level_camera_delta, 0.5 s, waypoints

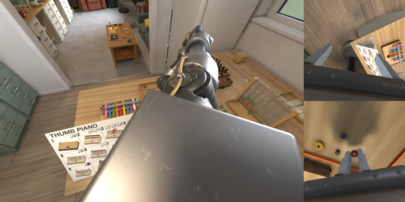R 69 664 371, 0 100 0, 79 0 -61, 18. L -569 220 59, 0 100 0, 41 0 91, 110. Head -66 52. Camera 1500, 0 79 62, 100 0 0

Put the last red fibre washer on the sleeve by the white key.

R400428595500438500482 L500500500 E501500
